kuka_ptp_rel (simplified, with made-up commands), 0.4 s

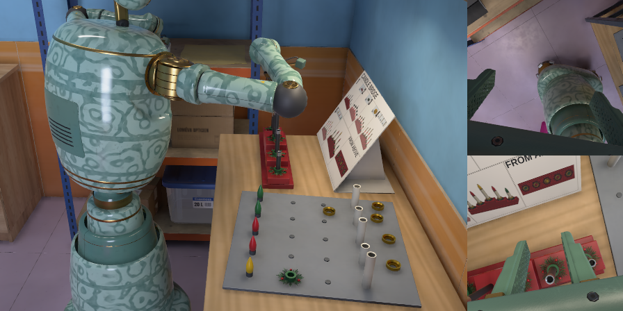R joints 90 71 -72 130 115 -137 -23, 450 -380 234, 31 -39 -87, -79 -61 -1, 38. L joints 104 64 -94 128 126 -108 99, 398 261 183, 0 0 -100, 0 -100 0, 110. Torso joints 270. Base. Camera -768 -1257 849, 65 60 -47, 69 -72 1

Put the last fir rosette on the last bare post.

R: PTP_REL {A1 -5.37, A2 20.82, A3 2.73, A4 7.56, A5 -8.41, A6 14.91, A7 -13.19}
